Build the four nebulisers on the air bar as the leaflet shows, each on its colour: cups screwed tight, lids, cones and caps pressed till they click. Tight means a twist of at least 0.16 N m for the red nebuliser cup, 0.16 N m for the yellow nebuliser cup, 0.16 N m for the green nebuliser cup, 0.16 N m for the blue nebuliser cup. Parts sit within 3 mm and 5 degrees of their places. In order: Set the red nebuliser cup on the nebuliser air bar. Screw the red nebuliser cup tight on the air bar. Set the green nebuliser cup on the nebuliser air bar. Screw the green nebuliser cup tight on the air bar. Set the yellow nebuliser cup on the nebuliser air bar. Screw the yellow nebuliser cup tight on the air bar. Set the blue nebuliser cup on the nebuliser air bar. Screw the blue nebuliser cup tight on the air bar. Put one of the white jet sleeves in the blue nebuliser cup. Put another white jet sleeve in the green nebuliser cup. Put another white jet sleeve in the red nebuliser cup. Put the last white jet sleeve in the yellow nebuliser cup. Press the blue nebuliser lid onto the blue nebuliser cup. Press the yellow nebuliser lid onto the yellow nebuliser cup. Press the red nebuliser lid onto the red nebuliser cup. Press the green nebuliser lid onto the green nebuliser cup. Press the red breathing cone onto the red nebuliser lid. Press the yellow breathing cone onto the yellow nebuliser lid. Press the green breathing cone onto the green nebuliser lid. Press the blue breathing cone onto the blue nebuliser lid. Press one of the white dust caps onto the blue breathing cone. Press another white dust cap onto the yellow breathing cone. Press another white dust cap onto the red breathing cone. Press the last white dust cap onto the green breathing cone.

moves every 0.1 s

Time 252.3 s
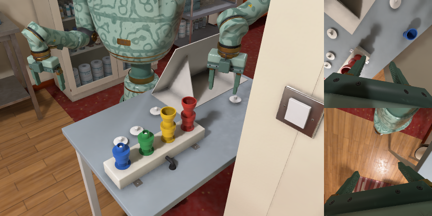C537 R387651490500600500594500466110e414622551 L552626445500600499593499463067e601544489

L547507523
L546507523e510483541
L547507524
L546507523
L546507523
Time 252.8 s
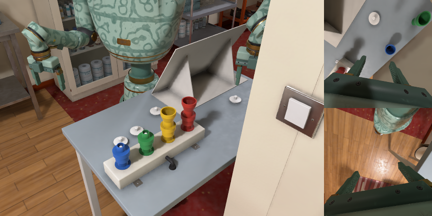C537 R387651490500600500594500466110e414622551 L577630458500600500593500463067e605534510

L547507523500499500500e500490531
L547507523e499494529
L547508524500500500500e498494524
L547508524e498497521
L546508523e499501519
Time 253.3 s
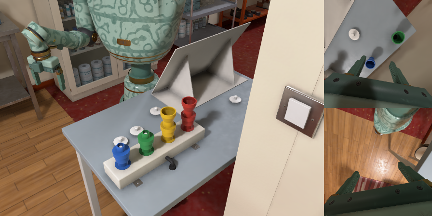C537 R387651490500600500594500466110e414622551 L603635471499600500593501463067e604531524

Re499499501 L545508522e499504516
L542509521e499506512
L534510518e500509507
L526510513
L515510507
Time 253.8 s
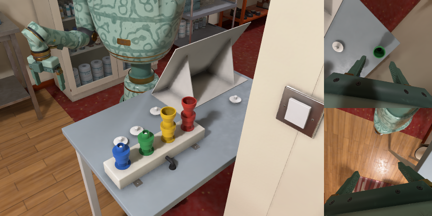C537 R387651490500600500594500466110e414622551 L621640480499600500593501463067e604534530

L505510503
L501508500
L500505500
L499503500
hold
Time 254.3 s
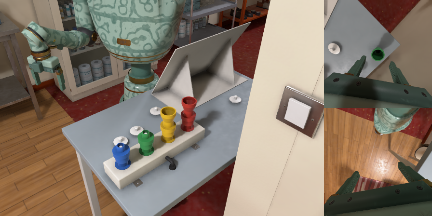C537 R387651490500600500594500466110e414622551 L622644480499600500593501463067e604536529

hold
hold
L500507500
L500515500
L500521500
L499524500
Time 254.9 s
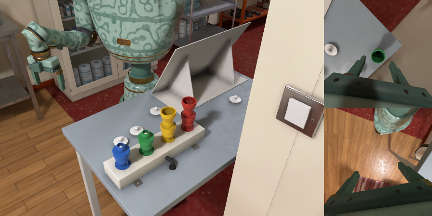C537 R387651490500600500594500466110e414622551 L622649480499600500593501463067e605539525

L499526500
L500526501
L500521501e501515489
L500515501e500511493
L500509500e500506494
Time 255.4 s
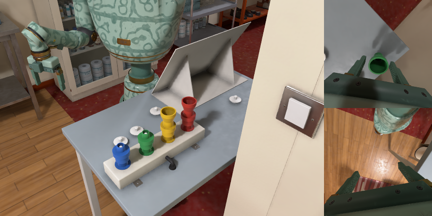C537 R387651490500600500594500466110e414622551 L622662480499600500593501463067e606547519

L500504500e500502497
L500501500e500501499
Le500501500
hold
L500499500500500500471
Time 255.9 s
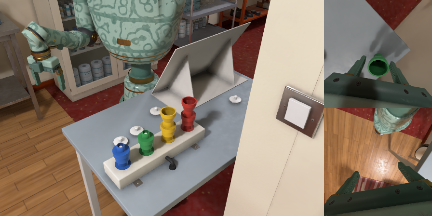C537 R387651490500600500594500466110e414622551 L622663480500600500593500463067e606548518

hold
hold
L500500501
L500499501
L499494500
L499488500
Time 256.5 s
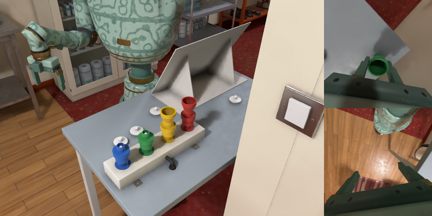C537 R387651490500600500594500466110e414622551 L622662480500600500593500463047e606547519

L500481500
L500478500
L500485500
hold
hold
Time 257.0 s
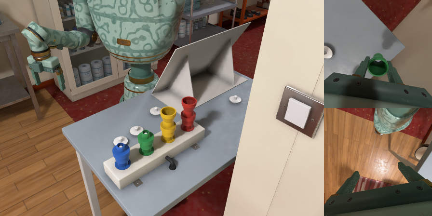C537 R387651490500600500594500466110e414622551 L622654480500600500593501463047e605542523

hold
L495492497
L488485494
L477481488e499488502
L467481482e500491497
